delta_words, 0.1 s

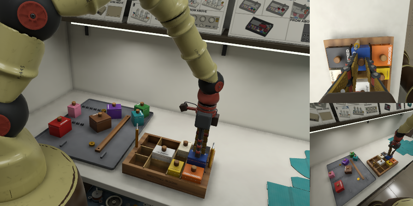R 201 564 746, 0 100 0, -35 0 -94, 18. Base. Camera 1545, 3 45 89, 100 -6 0

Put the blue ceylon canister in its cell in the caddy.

R down 6 tipaway 0 close 18 B500500500
